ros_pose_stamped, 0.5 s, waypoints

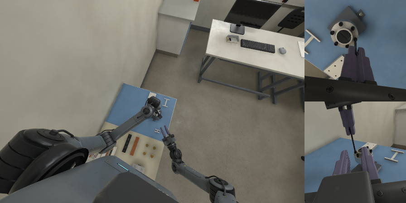R 309 -20 181, 61 79 0, 79 -61 0, 24. L 395 113 184, 0 0 -100, -73 68 0, 4. Base. Camera 207 25 1013, 29 16 -94, 47 -88 0
right_pose: {position: {x: 0.3086, y: -0.0203, z: 0.1809}, orientation: {x: -0.636, y: -0.310, z: -0.635, w: 0.311}}
right_gripper: {position: 0.0237}
left_pose: {position: {x: 0.3950, y: 0.1131, z: 0.1844}, orientation: {x: 0.398, y: -0.917, z: 0.001, w: 0.002}}
left_gripper: {position: 0.0044}
base: {forward: 0.0000, left: 0.0000, turn_left: 0.000}

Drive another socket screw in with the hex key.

right_pose: {position: {x: 0.3086, y: -0.0203, z: 0.1810}, orientation: {x: -0.636, y: -0.310, z: -0.635, w: 0.311}}
left_pose: {position: {x: 0.3940, y: 0.1149, z: 0.1843}, orientation: {x: -0.128, y: -0.992, z: -0.001, w: -0.001}}
left_gripper: {position: 0.0000}
base: {forward: 0.0000, left: -0.0002, turn_left: 0.000}
